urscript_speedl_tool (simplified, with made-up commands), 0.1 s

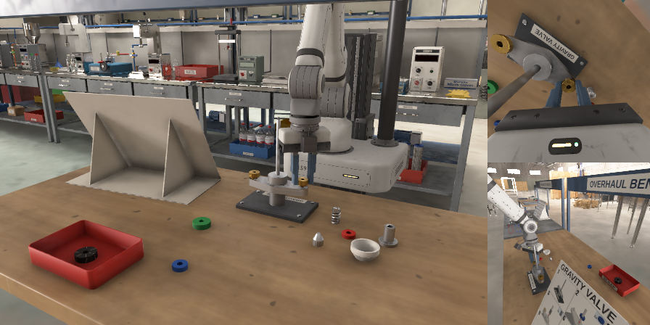R 135 331 876, 0 100 0, 99 0 16, 26. Base. Camera 420, 0 31 95, 100 1 0

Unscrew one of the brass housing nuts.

speedl(in_tool([0.000, 0.000, 0.000, 0.00, 0.00, -0.86]), a=5)
rq_move(255)
set_base([0.000, 0.000, 0.00])
